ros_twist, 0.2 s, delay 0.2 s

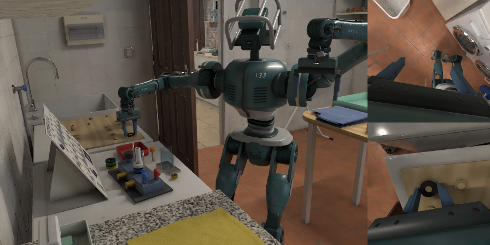R 259 -565 877, 0 0 -100, 89 -45 0, 41. L 319 313 1157, 0 0 -100, 0 -100 0, 110. Base. Camera 1408 499 1411, -80 -52 -30, -53 85 -5

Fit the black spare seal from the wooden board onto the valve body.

right_twist: {linear: {x: 0.000, y: 0.000, z: 0.048}, angular: {x: 0.00, y: 0.00, z: 0.00}}
right_gripper: {position: 0.030}
left_twist: {linear: {x: 0.000, y: 0.000, z: 0.000}, angular: {x: 0.00, y: 0.00, z: 0.00}}
left_gripper: {position: 0.110}
cmd_vel: {linear: {x: 0.000, y: 0.000}, angular: {z: 0.00}}
